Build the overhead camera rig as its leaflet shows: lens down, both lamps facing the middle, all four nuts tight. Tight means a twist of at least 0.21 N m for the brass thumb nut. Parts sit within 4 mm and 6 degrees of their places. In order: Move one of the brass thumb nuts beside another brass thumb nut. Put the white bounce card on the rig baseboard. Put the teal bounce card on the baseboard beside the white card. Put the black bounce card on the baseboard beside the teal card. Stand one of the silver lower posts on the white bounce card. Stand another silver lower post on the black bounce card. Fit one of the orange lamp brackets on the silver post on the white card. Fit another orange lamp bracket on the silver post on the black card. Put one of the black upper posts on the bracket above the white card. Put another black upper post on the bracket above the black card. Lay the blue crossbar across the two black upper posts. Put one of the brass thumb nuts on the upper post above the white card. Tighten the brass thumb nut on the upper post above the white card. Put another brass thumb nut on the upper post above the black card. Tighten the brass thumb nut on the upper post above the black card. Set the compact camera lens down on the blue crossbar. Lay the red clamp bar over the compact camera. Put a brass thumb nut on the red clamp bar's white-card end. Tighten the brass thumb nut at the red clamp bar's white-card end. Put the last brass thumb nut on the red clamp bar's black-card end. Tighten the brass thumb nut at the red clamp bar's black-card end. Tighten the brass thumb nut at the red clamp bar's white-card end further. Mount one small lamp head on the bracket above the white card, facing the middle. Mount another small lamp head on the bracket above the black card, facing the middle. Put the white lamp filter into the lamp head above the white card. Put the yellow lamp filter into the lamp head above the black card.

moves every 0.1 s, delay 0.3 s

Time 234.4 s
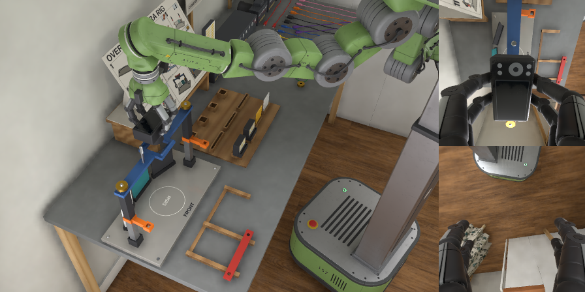C548 R695768591500600500416500554126t518426647i518574647m482574647r482426647e645714534 L456699450500600500591500458052t518533646i518466646m482466646r482533646e528659468

L502498501
L503498502
hold
hold
hold
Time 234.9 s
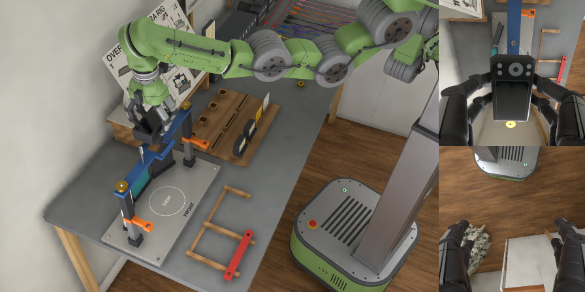C548 R695768590500600500416500554126t518426647i518574647m482574647r482426647e645714533 L456699450500600500591500458052t518533646i518466646m482466646r482533646e528659468

L502498500
L502500500
L503502500499500500500
L503504500499500501500
L503504500
L502504500
L502504499499500500500
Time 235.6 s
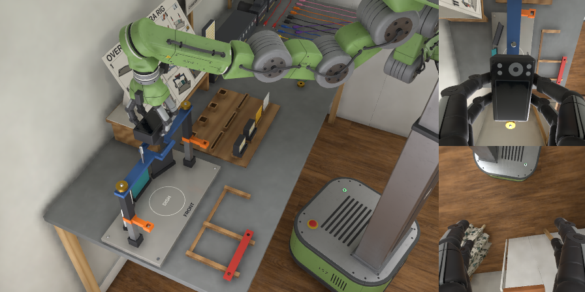C548 R695768590500600500416500554126t518426647i518574647m482574647r482426647e645714533 L456700450501600500591499458052t518533646i518466646m482466646r482533646e528660468

L503504500
L503504501
L502504501500500501500
L502504501
L502504501
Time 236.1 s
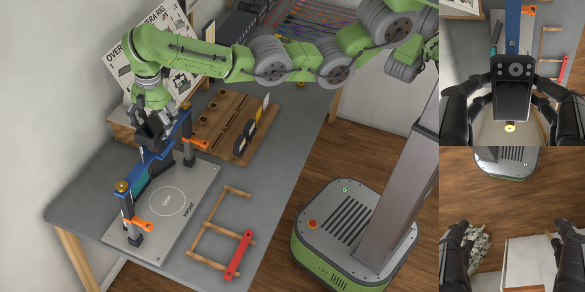C548 R695768590500600500416500554126t518426647i518574647m482574647r482426647e645714533 L456703450500600498591499458052t518533646i518466646m482466646r482533646e529664469

L502503501
L502503501
L502503500
L502503500
L502503500
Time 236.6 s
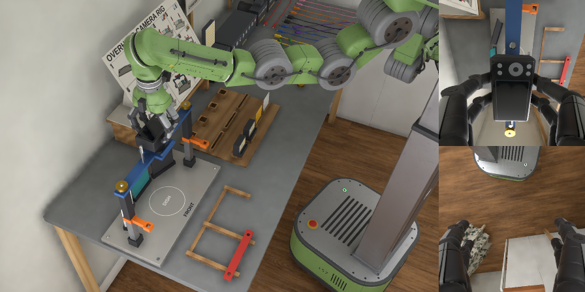C548 R695768590500600500416500554126t518426647i518574647m482574647r482426647e645714533 L456706451499600498591500458052t518533646i518466646m482466646r482533646e529666469

L502504500
L502504500
L502504500
L502503500
L502503500
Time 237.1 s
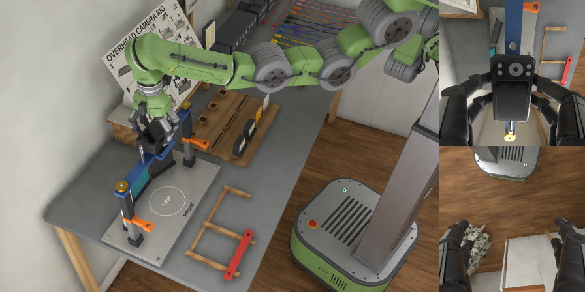C548 R695768590500600500416500554126t518426647i518574647m482574647r482426647e645714533 L456710450499600498591500458052t518533646i518466646m482466646r482533646e529669469

L502503500
L502503500
L501503500
hold
hold
